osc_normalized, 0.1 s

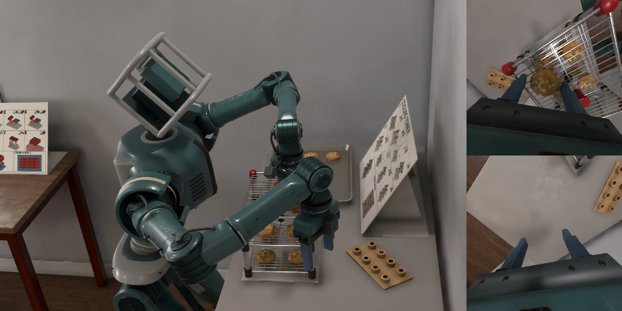R 463 -332 262, 0 0 -100, 53 85 0, 70. L 386 -60 221, 0 0 -100, -70 71 0, 68. Base. Camera 539 -1399 1127, -19 85 -49, 98 16 -11

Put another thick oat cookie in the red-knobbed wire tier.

[0.000, 0.000, 0.000, 0.000, 0.000, 0.000, -0.28, 0.000, 0.000, 0.014, 0.000, 0.000, 0.000, -0.23, 0.000, 0.000, 0.000]
